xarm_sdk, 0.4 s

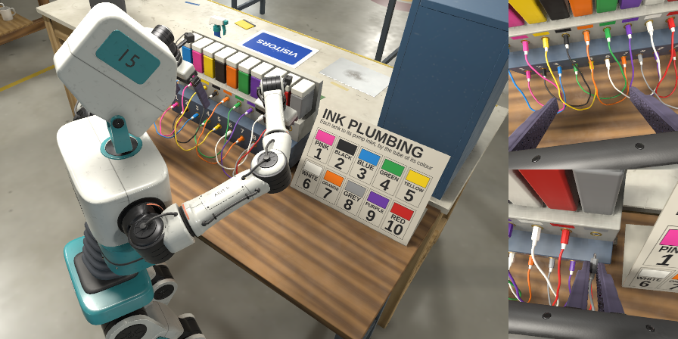R 587 48 165, 32 22 -92, 36 -93 -9, 13. L 374 272 250, 35 13 -93, 37 -93 1, 125. Base. Camera -88 -870 1071, 39 62 -69, 86 -51 3
right.set_servo_cartesian([587.1, 48.3, 164.8, -174.3, -21.8, 19.3])
right.set_gripper_position(83)
left.set_servo_cartesian([373.8, 271.5, 250.3, 179.4, -22.2, 21.7])
left.set_gripper_position(830)
base.move(0.0, 0.0, 0.0)

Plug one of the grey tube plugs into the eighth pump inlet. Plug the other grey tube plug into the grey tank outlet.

right.set_servo_cartesian([610.4, 60.1, 159.2, -174.2, -22.2, 19.2])
right.set_gripper_position(0)
left.set_servo_cartesian([356.8, 293.1, 249.6, 180.1, -22.0, 21.5])
left.set_gripper_position(841)
